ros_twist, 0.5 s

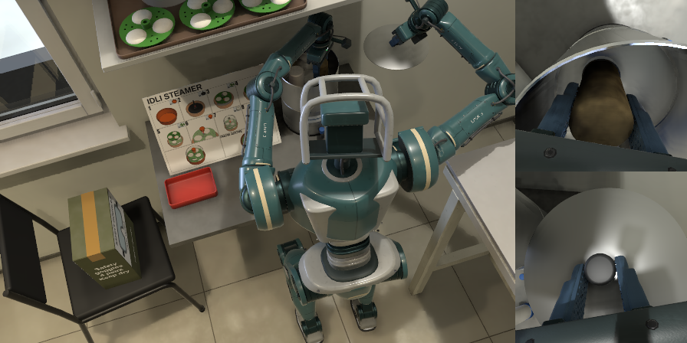R 465 -326 337, 47 18 -86, 37 -93 0, 31. L 524 -90 222, 0 0 -100, -76 65 0, 49. Base. Camera -614 245 1491, 53 -3 -84, -22 -97 -11

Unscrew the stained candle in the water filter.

right_twist: {linear: {x: 0.000, y: 0.000, z: 0.000}, angular: {x: 0.00, y: 0.00, z: 0.00}}
right_gripper: {position: 0.000}
left_twist: {linear: {x: 0.001, y: 0.000, z: 0.000}, angular: {x: 0.00, y: 0.00, z: 1.84}}
left_gripper: {position: 0.039}
cmd_vel: {linear: {x: 0.000, y: 0.000}, angular: {z: 0.000}}
